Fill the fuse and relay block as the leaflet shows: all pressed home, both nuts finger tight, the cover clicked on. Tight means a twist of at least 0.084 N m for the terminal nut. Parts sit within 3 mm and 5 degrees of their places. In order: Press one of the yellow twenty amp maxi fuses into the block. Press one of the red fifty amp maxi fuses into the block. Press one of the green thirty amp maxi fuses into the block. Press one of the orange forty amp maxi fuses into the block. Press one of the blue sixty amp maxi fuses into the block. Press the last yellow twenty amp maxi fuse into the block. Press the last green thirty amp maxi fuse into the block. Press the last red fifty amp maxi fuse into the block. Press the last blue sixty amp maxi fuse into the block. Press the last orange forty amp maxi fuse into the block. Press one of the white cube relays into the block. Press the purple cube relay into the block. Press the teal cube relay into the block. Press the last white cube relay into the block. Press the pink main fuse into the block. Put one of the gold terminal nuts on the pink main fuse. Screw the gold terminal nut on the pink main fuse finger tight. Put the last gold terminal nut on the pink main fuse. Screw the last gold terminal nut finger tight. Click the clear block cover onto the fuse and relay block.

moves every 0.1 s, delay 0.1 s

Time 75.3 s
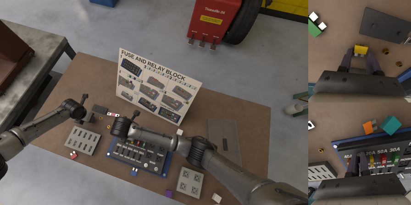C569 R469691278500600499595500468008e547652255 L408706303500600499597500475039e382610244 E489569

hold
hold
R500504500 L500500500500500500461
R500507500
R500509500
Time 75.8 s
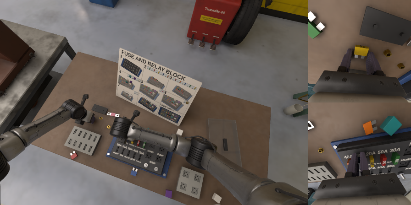C569 R469692278501600500595499468008e547652255 L408707303500600500597500475038e382610243 E489569

R500510500
R500509500
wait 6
L499500499
hold
hold
hold
R500503500
R500500500
R500499500
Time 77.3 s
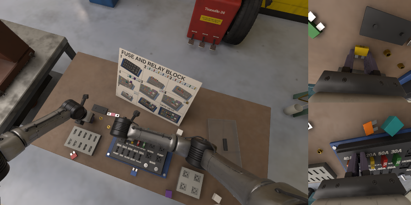C569 R469693278501600499595499468008e547652255 L408707302500600500597500475028e382610243 E489569

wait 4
R500498500
hold
hold
R500502500
R500505500
hold
R500505500
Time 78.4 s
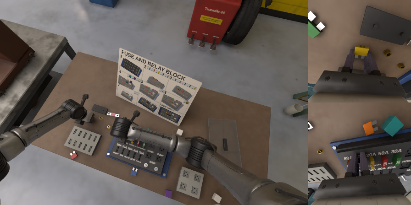C569 R469693278500600500595499468008e547652255 L408707302500600500597500475028e382610243 E489569

R500503500
R500500500
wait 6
R500501500
hold
hold
R500501500500500500514 L500493500
R500501500500500500511 L501484499500501500500
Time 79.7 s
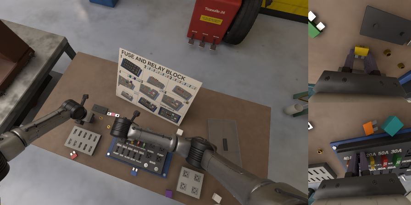C569 R469693278501600500595499468008e547652254 L408707302500600499597500475028e382610243 E489569

L505471495501505497500
L512464487502511492500
L524467473505521485500
L535474461509531479500
L543477454513536477500e477488462
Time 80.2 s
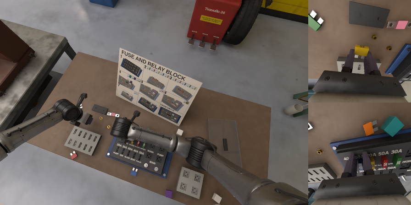C569 R469693278500600500595499468019e547652254 L414693297511599503591491459028e374603236 E489569

L545476453516537476500e480489463
L544476453520535476500e484491464
R500498500 L541477455522532477500
R500492500 L535479461521526481500
R498483499500498502500 L529483469518521485500
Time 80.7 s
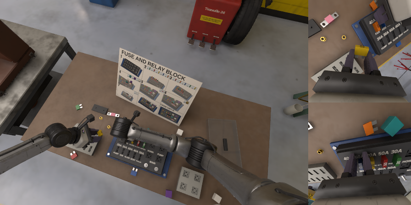C569 R469692277500600500595499468019e547652255 L437680271556582512538487409028e363598214 E489569

R492474495499492511500e508501504 L520488479514514490500
R484468488498486522500e515503502 L513493487509508494500
R478466482498480531500 L506497494504504497500
R473465479500477537500
R473468480503478537500
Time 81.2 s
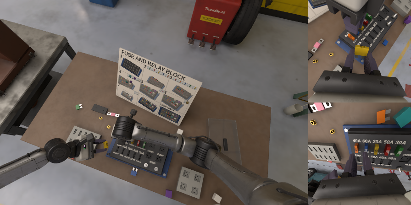C569 R463679273474596495596525486019e552653255 L445675263569571514520500402028e362598210 E489569

R477471482504482534500
R484478487504488525500
R490487492503493516500 L500500500
R495494496502496508500
hold
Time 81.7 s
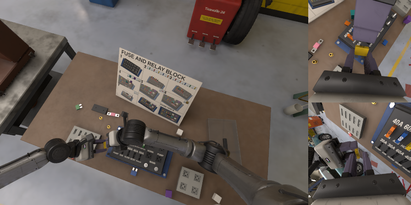C569 R453666265431572487570570514019e560656251 L445675263569571514520500402028e362598210 E489569

hold
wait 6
L501500500
hold
hold
hold
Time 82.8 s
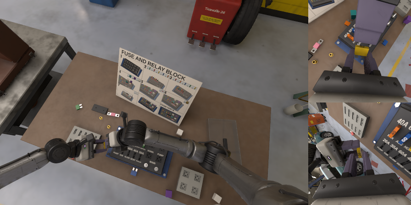C569 R453666265431571487570570515019e561656251 L445675263569571514520500402028e363598210 E489569

R494504499
R490509498499500501500
R487511497
R489510498
R494506499
R498503500
